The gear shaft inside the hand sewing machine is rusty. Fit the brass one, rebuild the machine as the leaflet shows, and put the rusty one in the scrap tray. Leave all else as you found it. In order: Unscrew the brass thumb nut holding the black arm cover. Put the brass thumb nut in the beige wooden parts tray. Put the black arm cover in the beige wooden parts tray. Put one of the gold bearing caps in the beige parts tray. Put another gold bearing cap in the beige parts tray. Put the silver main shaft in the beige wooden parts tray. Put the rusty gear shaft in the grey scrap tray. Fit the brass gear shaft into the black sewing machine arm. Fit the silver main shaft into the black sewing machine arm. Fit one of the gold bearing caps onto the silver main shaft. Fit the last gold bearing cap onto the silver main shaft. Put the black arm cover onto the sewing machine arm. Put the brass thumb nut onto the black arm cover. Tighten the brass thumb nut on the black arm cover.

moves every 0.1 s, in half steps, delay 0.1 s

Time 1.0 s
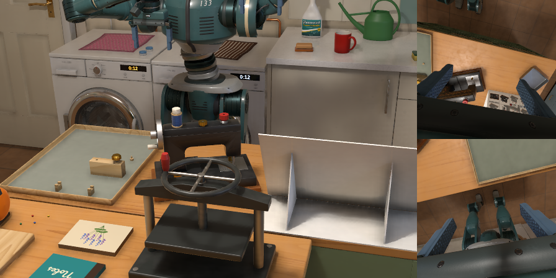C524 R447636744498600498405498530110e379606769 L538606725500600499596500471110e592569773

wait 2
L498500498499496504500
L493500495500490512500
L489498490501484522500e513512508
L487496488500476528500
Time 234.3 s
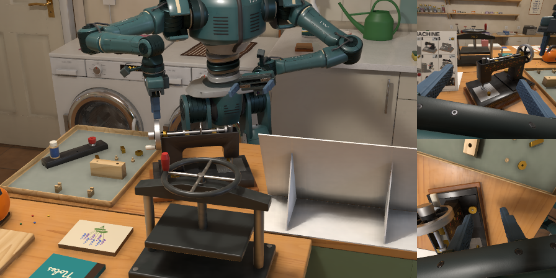C524 R450670676497600501480499598046e397622730 L523662698463507407410523538110e619646760

R424534538502494500500
R423534536500494500500
R423538530500494500500
R426546524500496500500
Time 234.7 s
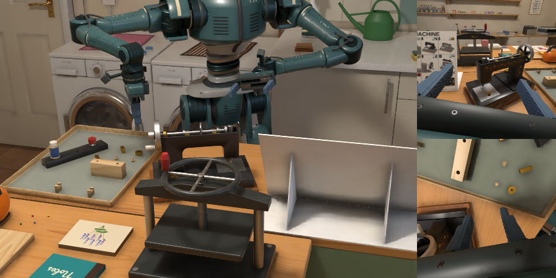C524 R434677684497600501475498597046e389617745 L523662698463507407410523538110e619646760

R429548521500496500500
R429548521
R429548521500498500500
R428550523500496500500
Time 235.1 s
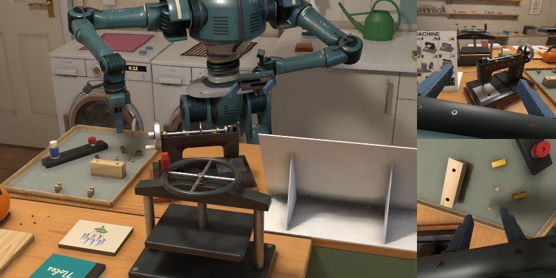C524 R418687689497600501473498596046e385613754 L523662698463507407410523538110e619646760

R429552521500496500500
R433552519
R448552515500498500500
R466552510
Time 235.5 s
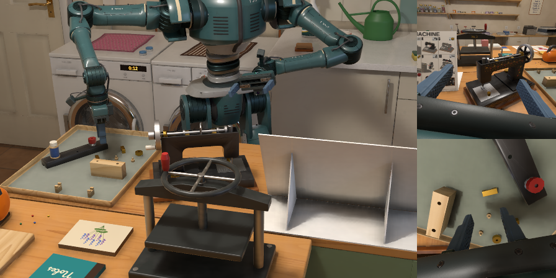C524 R403699694497600501470498596046e384610758 L523662698463507407410523538110e619646760

R485548504
R496540501
R500530500
R502522498
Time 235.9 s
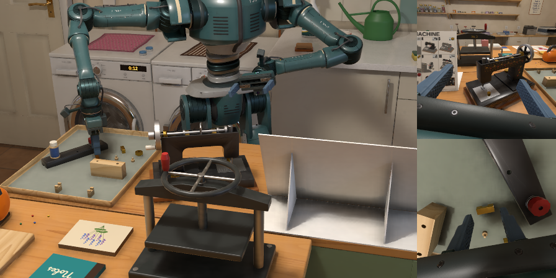C524 R398709695498600501470498595046e385612756 L523662698463507407410523538110e619646760

R500512500
hold
hold
hold
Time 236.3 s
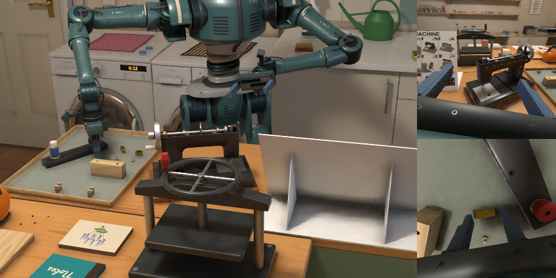C524 R398712695497600501470498595046e385613754 L523662698463507407410523538110e618646760

R500502498
R500506498500500500497
R500512500500500500507
R500516500
R502514498
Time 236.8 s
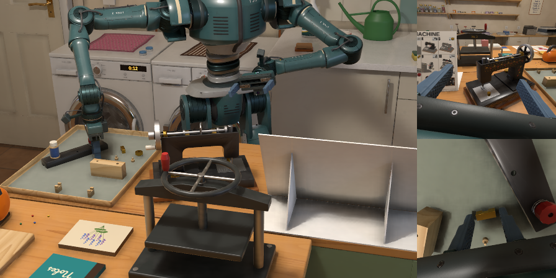C524 R398714695497600501470498595043e385613754 L523662698463507407410523538110e618646760

R502512498
R500510498
R500506498500500500503
R500502500
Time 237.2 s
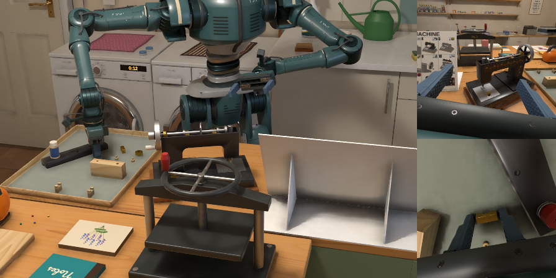C524 R399716694497600501470498595046e386615752 L523662698463507407410523538110e618646760

R500502500500500500496
hold
R500500500
R500498500500500500506
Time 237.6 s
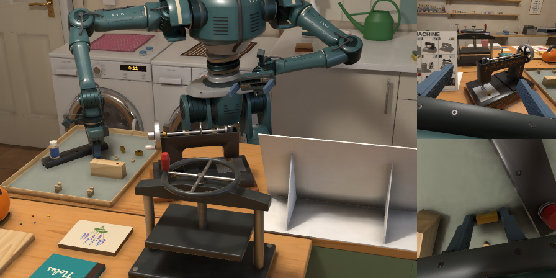C524 R399716694497600501470498595046e386615752 L523662698463507407410523538110e618646760

hold
R500500500
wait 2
R500500500500500500460
R500500500500500500460
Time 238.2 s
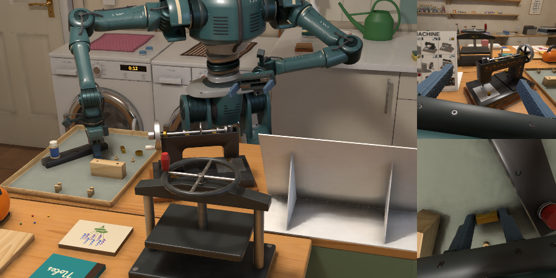C524 R399716694497600501470498595042e386615752 L523662698463507407410523538110e618646760

R500500500500500500466
hold
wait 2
R500488500
R498476500
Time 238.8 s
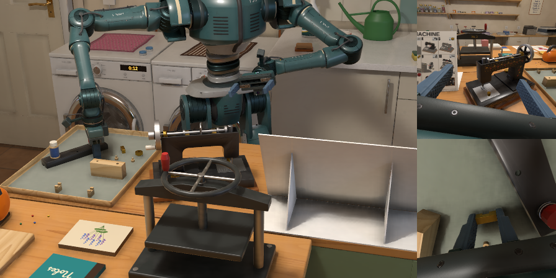C524 R399716694497600501470498595033e386615752 L523662698463507407410523538110e618646760

R500462498
R504452499
R521446495
R540444487500502500500
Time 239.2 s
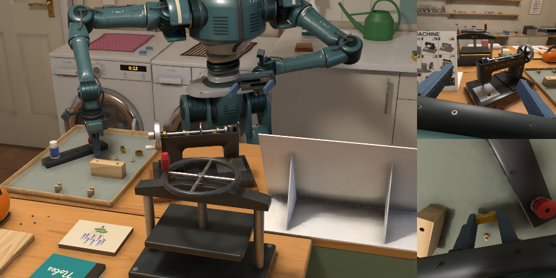C524 R399709694497600501470498595033e385612755 L523662698463507407410523538110e618646760

R555444483
R561444482500502500500
R563446480500502500500
R561446482502504500500
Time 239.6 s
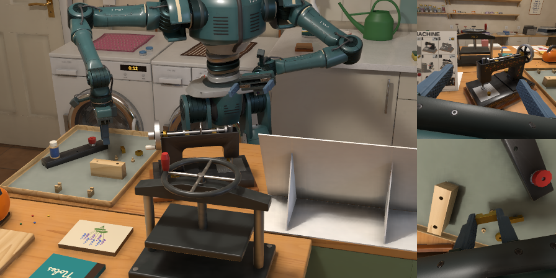C524 R409697691497600501471499596033e385611756 L523662698463507407410523538110e618646760

R561444482
R563444484500502500500
R565444484500504500500
R569446481
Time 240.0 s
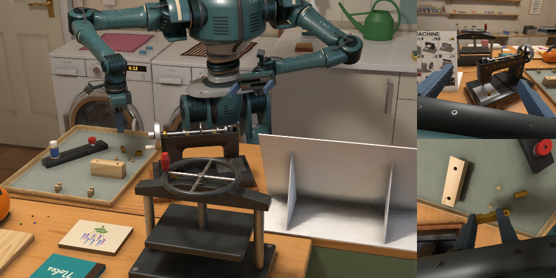C524 R423685687497600501473498596033e386614751 L523662698463507407410523538110e618646760

R576456476500504498500e521518448
R580468472500506500500
R576472472500506500500
R574472472500506500500
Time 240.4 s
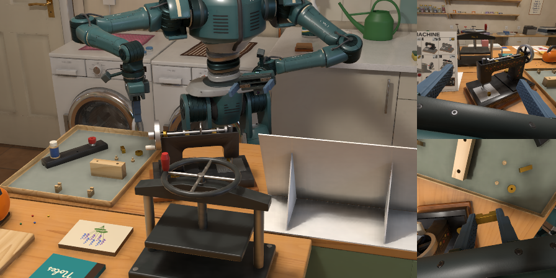C524 R438675683497600501477498597033e391618741 L523662698463507407410523538110e618645760

R574470472500506500500e540510439
R575470470500506500500
R575470468498506500500
R573474467498506500500
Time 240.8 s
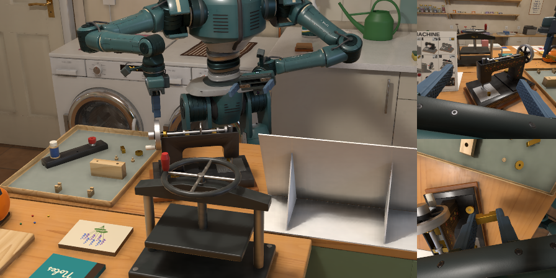C524 R454668676497600502481498598033e400622727 L523662698463507407410523538110e618645760

R573472467500506500500
R569472465500504498500
R554480457500504500500
R537492448500506500500
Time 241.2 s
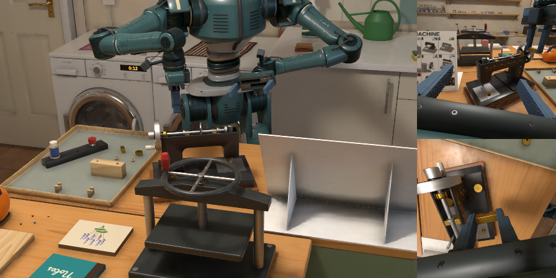C524 R470663669497600502485498599033e412624715 L523662698463507407410523538110e618645760

R522500440
R512504439498504500500
R508508443
R507512450498502500500
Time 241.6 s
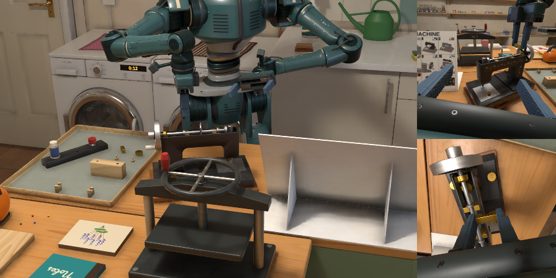C524 R476662657497600502489497599033e423624708 L523662698463507407410523538110e618645760

R504516470
R501520490
R500518500
R502514502
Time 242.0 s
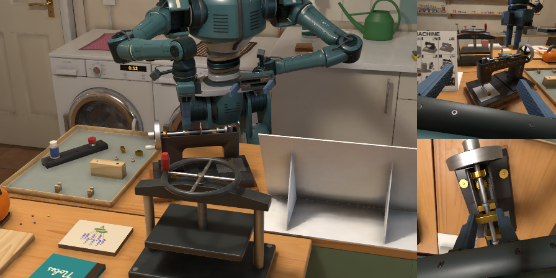C524 R477665650497600502489498599033e428624706 L523662698463507407410523538110e618645760

hold
hold
hold
R500502500
R500504500
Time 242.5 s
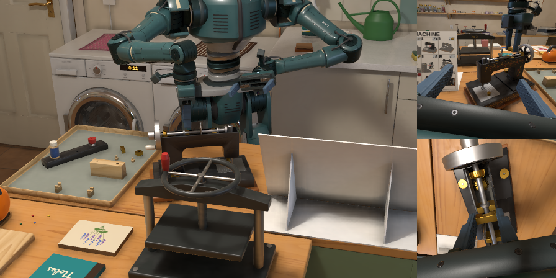C524 R477667650497600501490498599033e427625706 L523662698463507407410523538110e618645760

R498508500
R498512500
R498510500
R500508500
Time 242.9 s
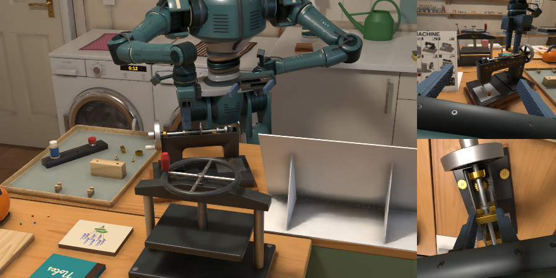C524 R477668650497600501489498599033e427626706 L523662698463507407410523538110e618645760

R500506500
hold
R500502500
hold
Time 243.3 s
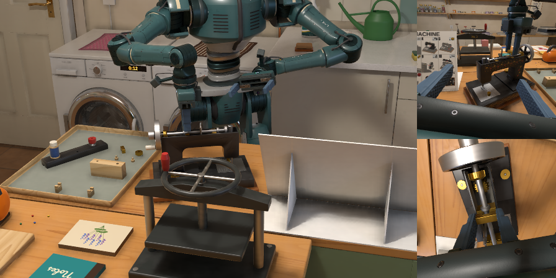C524 R477670650497600501490498599033e427626706 L523662698463507407410523538110e618645760

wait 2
R502502500
R502504498
R500506498
R500506500
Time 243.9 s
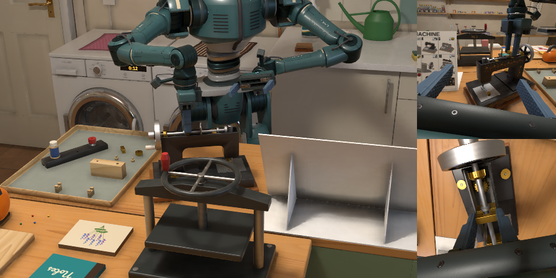C524 R477671650497600501490498599033e427626706 L523662698463507407410523538110e618645760

R500504500
hold
hold
R500500500
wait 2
R498502500
R500504500
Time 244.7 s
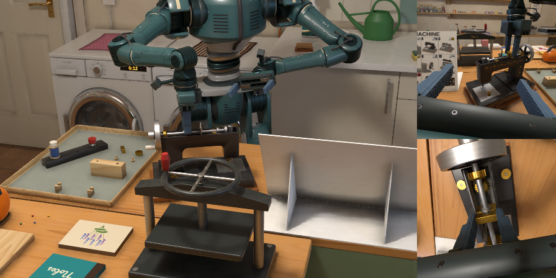C524 R477672650497600501490498599033e427627706 L523662698463507407410523538110e618645760

R500508500
R500506502
R500504502
R500504500
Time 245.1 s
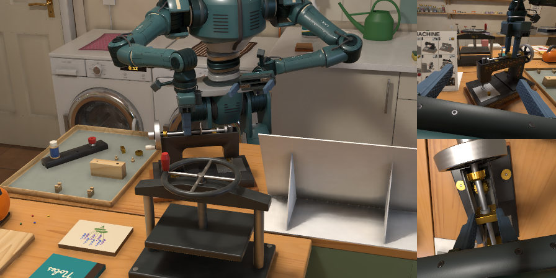C524 R477673650497600501490498599033e427627706 L523662698463507407410523538110e618645760

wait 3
R500506500
hold
R500508500
hold
hold
R500504500
R500500500
hold
hold
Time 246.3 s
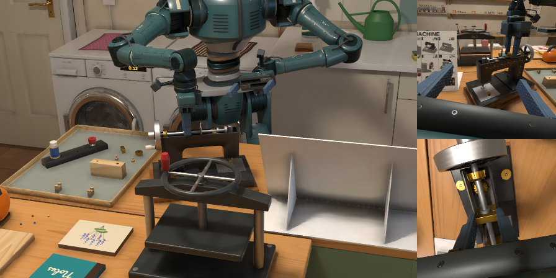C524 R477673650497600501490498599033e427627706 L523662698463507407410523538110e618645760

R500500500500500500514
R500500500500500500511
hold
hold
hold
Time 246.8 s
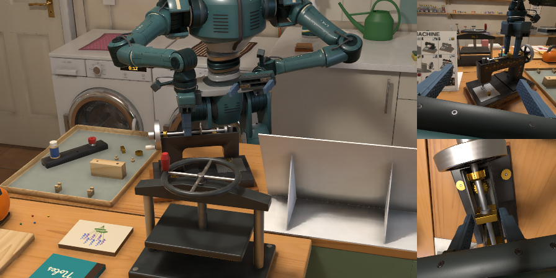C524 R477673650497600501490498599044e427627706 L523662698463507407410523538110e618645760

hold
R500490502
R502478502500500500504
R502462502
R501452504
R498454518
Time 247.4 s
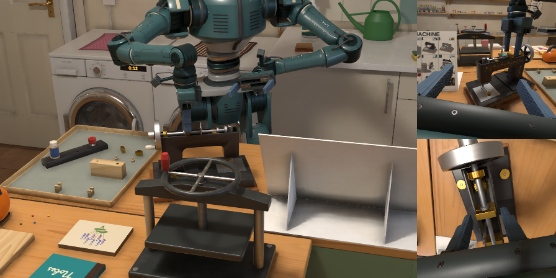C524 R477668651497600501490498599048e427626706 L523662698463507407410523538110e618645760

R495464538500498500500
R492480561500496500500
R486494577502496500503
R472508577502494500500
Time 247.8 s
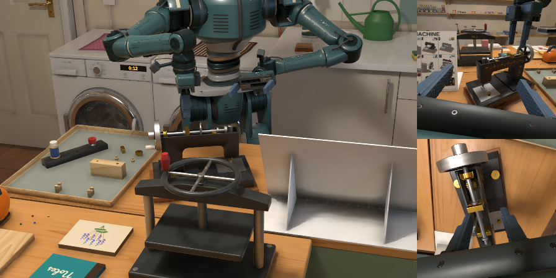C524 R476661658497600501488499599048e422623708 L523662698463507407410523538110e618645760

R457520565500494500495
R448530556502494500500
R441532551502494500500
R439532548500492500500
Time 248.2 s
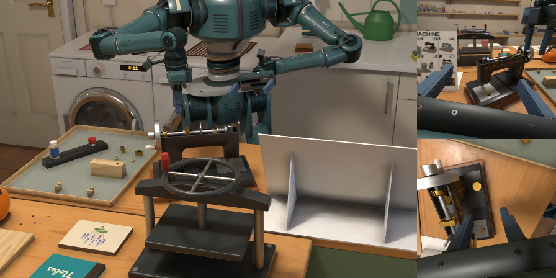C524 R468664673497600501484499599046e409624718 L523662698463507407410523538110e618645760

R439534550500492500500
R439536550502494500500
R441538549502494500500
R439538546502494500500
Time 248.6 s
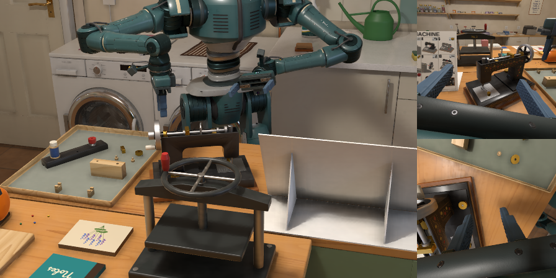C524 R455671683497600501479499598046e397622731 L523662698463507407410523538110e618645760

R437538546500494500500
R438542544500494498500
R442546543
R444548543500496500500
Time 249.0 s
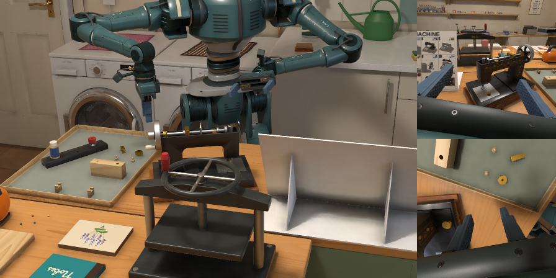C524 R442680693497600501474498597046e388615746 L523662698463507407410523538110e618645760

R446548543
R446548541500496500500
R448550539
R444548539500496500500
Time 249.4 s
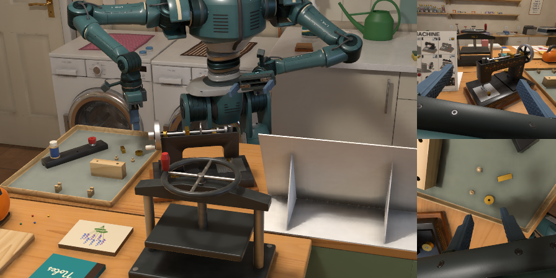C524 R430691703497600501472499596046e385608756 L523662698463507407410523538110e618645760

R444546539
R458548531e498494514
R474550517
R489546505500498500500
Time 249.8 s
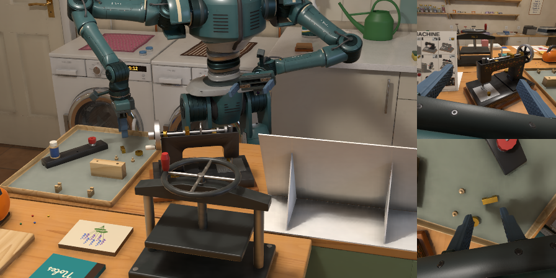C524 R419701711497600501470498595046e384604762 L523662698463507407410523538110e618645760

R498542502
R502530502
R502520502
R500510500
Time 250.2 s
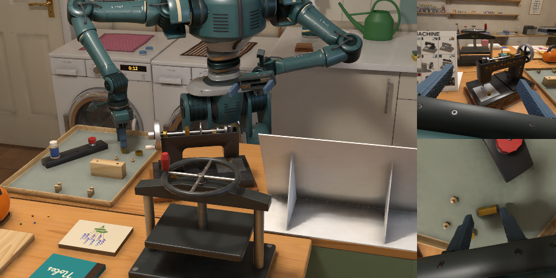C524 R418710711498600501469498595046e385607758 L523662698463508407410523538110e618645760

R500504500
hold
hold
R500504500
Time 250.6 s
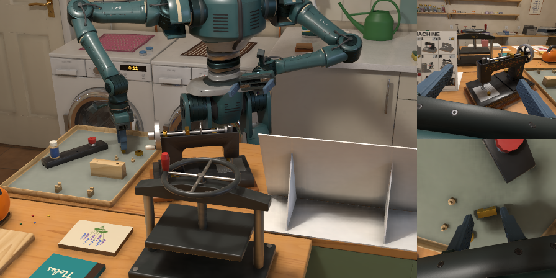C524 R418711711497600501469498595046e385607757 L523662698463507407410523538110e618645760

R500508500500500500503
R500514500
R500516502500500500493
R500516502
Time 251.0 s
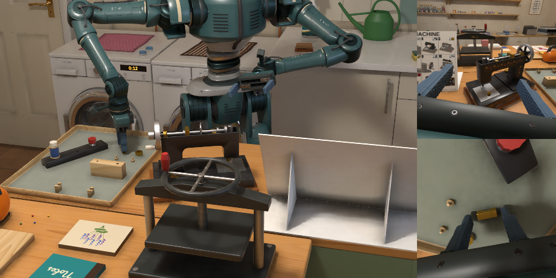C524 R418714711497600501469498595049e385608757 L523662698463507407410523538110e618645760

R500514502
R500510500
R500506500
R500504500
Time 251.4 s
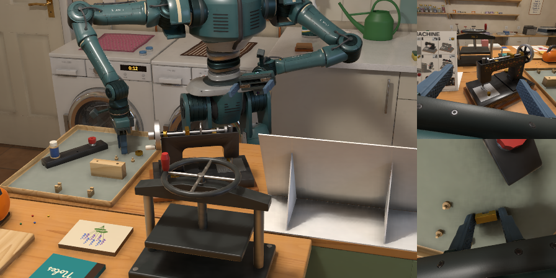C524 R418716712497600501469499595042e385610755 L523662698463507407410523538110e618645760

hold
hold
hold
R500500500500500500460
R500500500500500500460
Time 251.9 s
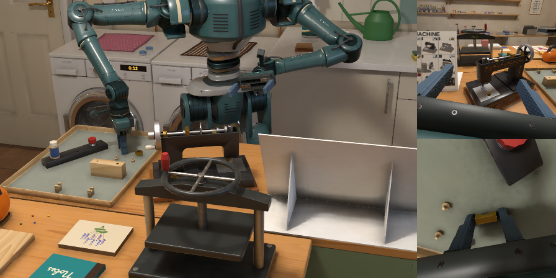C524 R418717712497600501469499595042e385610755 L523662698463507407410523538110e618645760

R500500500500500500462
hold
hold
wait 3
R500488500
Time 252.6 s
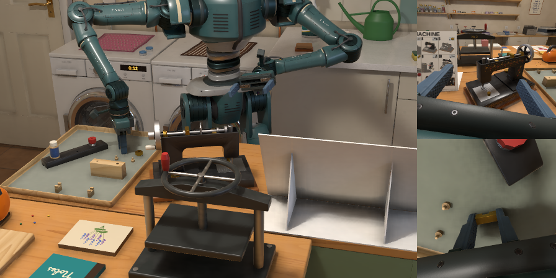C524 R418717712497600501469499595033e385610755 L523662698463507407410523538110e618645760

R500474502
R500458502
R504450501
R520446489502502500500
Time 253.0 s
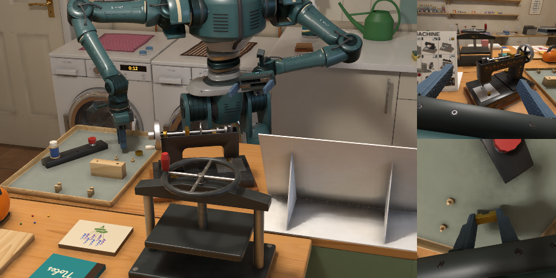C524 R418710712497600501469499595033e385607758 L523662698463507407410523538110e618645760

R540448475
R555450465500502500500
R559448464500504500500
R559446466
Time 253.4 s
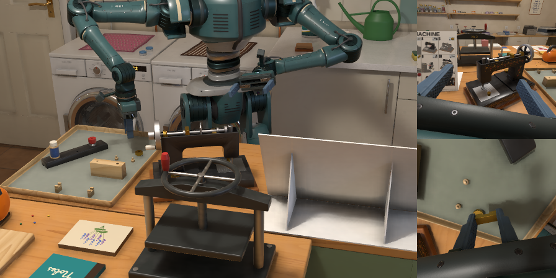C524 R427699707497600501471498596033e385607758 L523662698463507407410523538110e618645760

R559446466500502500500
R559448466500502500500
R559448468500504500500
R559448468
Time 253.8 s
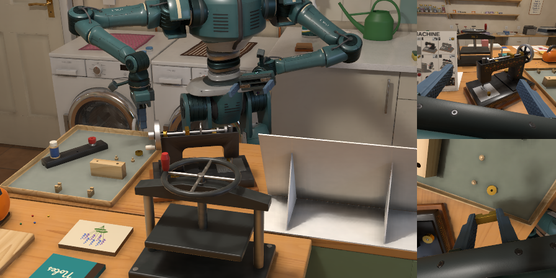C524 R439687699497600501473498596033e386612751 L523662698463507407410523538110e618645760

R561450464500502500500
R564460460500504500500
R568470459500506500500
R572474459500506500500
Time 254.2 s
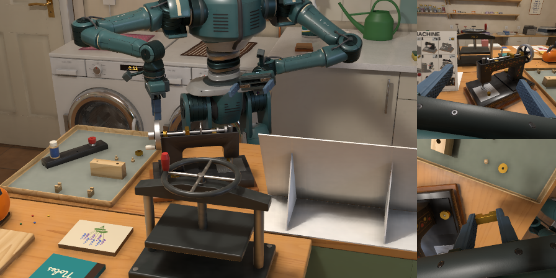C524 R453677691497600502476498597033e392619739 L523662698463507407410523538110e618645760

R574472459498506500500
R574470459498506500500e557516433
R572470459500506500500
R572470459500506500500
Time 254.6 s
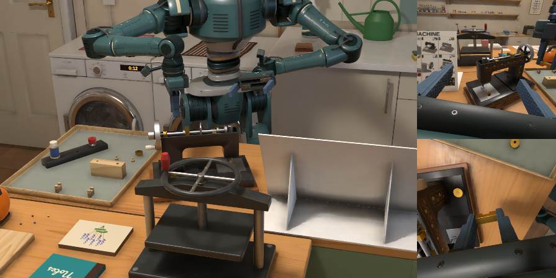C524 R469671682497600501480498598033e403625724 L523662698463507407410523538110e618645760

R574470459
R574470461498504500500
R572472461500506500500
R564476458500506500500
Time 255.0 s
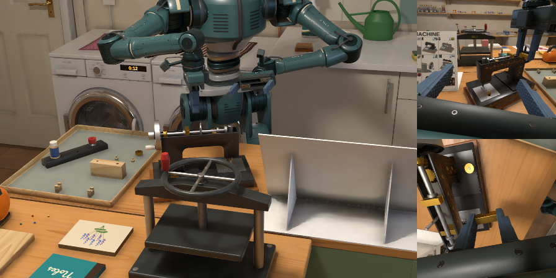C524 R484665674497600502484498599033e418626711 L523662698463507407410523538110e618645760

R553482453498506500500
R537492446498506500500
R524500443
R518504438498502500500
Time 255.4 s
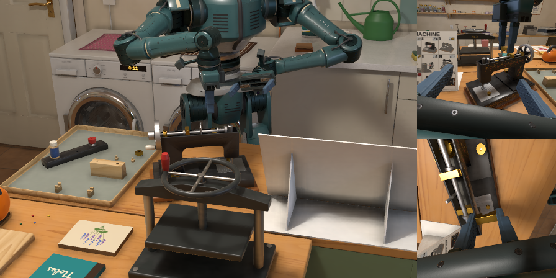C524 R495662663497600502488498599033e432625704 L523662698463507407410523538110e618645760

R516506440498504500500
R512512459
R504520482
R499524496
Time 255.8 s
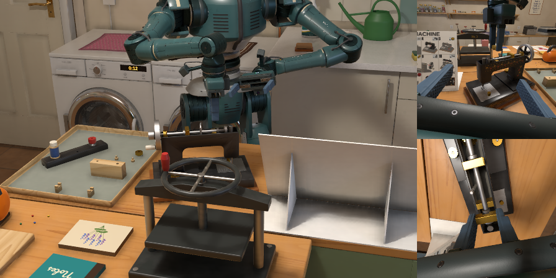C524 R497664653497600502490498599033e441624701 L523662698463507407410523538110e618645760

R498522500
R500520500
R500518500
R500514500
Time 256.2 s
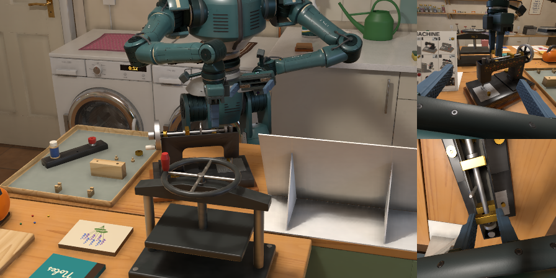C524 R497668653497600501490498599033e441626701 L523662698463507407410523538110e618645760

R498508498
hold
R500500500
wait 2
R500504502
